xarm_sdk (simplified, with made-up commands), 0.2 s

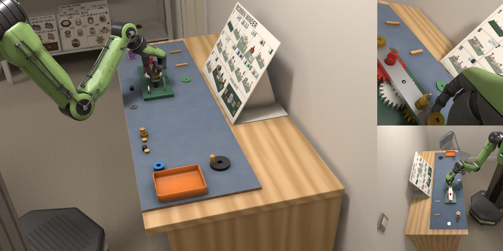R 541 -216 77, -1 -1 -100, 98 -21 -1, 7, tips 7 32 124, 23 61 125, 7 45 69, -10 41 62. Base. Camera -373 -1304 780, 58 60 -55, 68 -73 -6
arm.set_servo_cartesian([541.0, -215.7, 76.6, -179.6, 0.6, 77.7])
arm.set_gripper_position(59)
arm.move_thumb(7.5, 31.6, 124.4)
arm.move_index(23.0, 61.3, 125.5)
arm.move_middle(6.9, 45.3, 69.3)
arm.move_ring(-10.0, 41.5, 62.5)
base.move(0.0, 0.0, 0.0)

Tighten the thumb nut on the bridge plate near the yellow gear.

arm.set_servo_cartesian([540.5, -216.0, 76.7, -179.6, 0.6, 77.6])
arm.set_gripper_position(0)
arm.move_thumb(17.4, 39.7, 121.9)
arm.move_index(17.5, 52.7, 122.6)
arm.move_middle(6.9, 45.2, 68.6)
arm.move_ring(-10.0, 41.5, 62.2)
